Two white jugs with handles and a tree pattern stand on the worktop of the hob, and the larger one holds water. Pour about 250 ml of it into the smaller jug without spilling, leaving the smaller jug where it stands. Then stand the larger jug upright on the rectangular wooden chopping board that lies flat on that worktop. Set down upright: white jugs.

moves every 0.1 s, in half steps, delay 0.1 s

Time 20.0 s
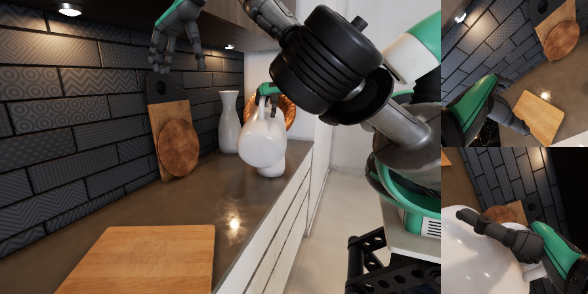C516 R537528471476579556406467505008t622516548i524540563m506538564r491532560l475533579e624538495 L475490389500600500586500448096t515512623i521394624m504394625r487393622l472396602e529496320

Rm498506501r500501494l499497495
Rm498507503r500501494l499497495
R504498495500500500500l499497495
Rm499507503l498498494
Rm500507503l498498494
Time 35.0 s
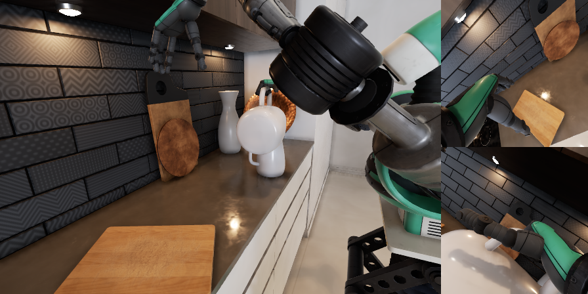C516 R537522485440580501421441518007t622516548i524537564m505538567r491532552l470527552e652546498 L475490389500600500586500448096t515512623i521394624m504394625r487393622l472396602e529496320

hold
hold
hold
hold
hold
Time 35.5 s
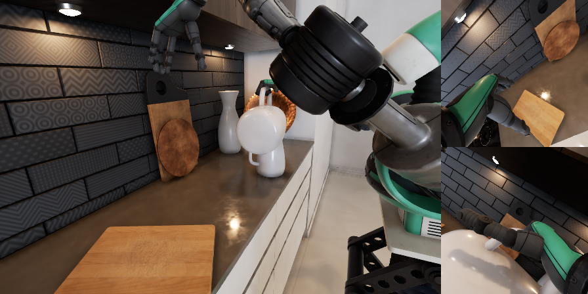C516 R537522485440580501421441518007t622516548i524537564m505538567r491532552l470527552e652546498 L475490389500600500586500448096t515512623i521394624m504394625r487393622l472396602e529496320

hold
hold
hold
hold
hold
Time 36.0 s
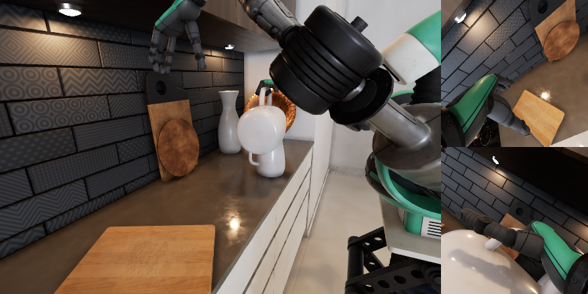C516 R537522485440580501421441518007t622516548i524537564m505538567r491532552l470527552e652546498 L475490389500600500586500448096t515512623i521394624m504394625r487393622l472396602e529496320

hold
hold
hold
hold
hold
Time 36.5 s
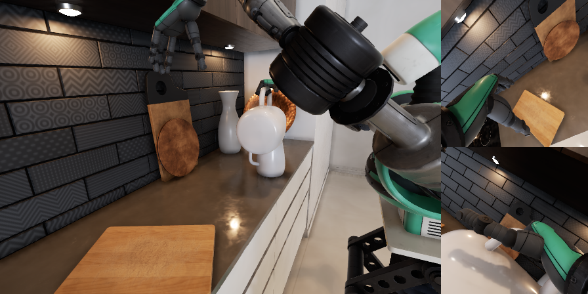C516 R537522485440580501421441518007t622516548i524537564m505538567r491532552l470527552e652546498 L475490389500600500586500448096t515512623i521394624m504394625r487393622l472396602e529496320

hold
hold
hold
hold
hold
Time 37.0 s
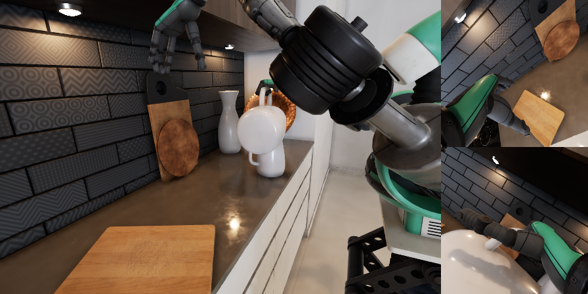C516 R537522485440580501421441518007t622516548i524537564m505538567r491532552l470527552e652546498 L475490389500600500586500448096t515512623i521394624m504394625r487393622l472396602e529496320

hold
hold
hold
hold
hold
